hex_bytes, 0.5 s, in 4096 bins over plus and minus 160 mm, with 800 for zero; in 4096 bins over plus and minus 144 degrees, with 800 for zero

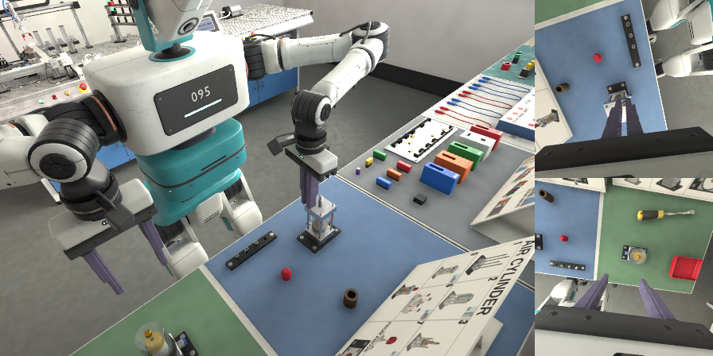R -256 451 298, 0 100 0, -76 0 -65, 71. L 67 544 545, 0 100 0, -54 0 84, 9. Base. Camera 684, -4 65 76, 100 7 0

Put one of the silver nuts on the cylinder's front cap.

8008008008008008007118117F3837800800800FFF800800800
